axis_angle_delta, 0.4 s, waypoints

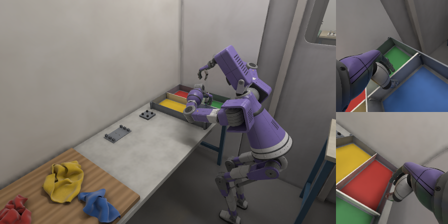R 572 -379 1023, 0 0 -100, 100 0 0, 34, tips 15 22 125, 21 71 126, 4 72 126, -13 72 122. L 423 -205 870, -2 -3 -100, 23 97 -4, 26, tips 15 -26 124, 21 -67 125, 4 -67 125, -13 -67 121. Base. Camera -201 1245 1760, 50 -69 -52, -82 -57 -2

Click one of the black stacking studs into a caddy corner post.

right position: 0.0 0.0 0.0; gripper: 3.4; thumb: 0.0 0.1 0.0; index: 0.0 -0.1 0.0; middle: 0.0 -0.1 0.0; ring: 0.0 0.0 0.0
left position: 0.5 1.4 4.1; rotation: -0.02 0.00 1.00 3.0; gripper: 2.6; thumb: 0.0 0.0 0.0; index: 0.0 -0.1 0.0; middle: 0.0 -0.1 0.0; ring: 0.0 -0.1 0.0
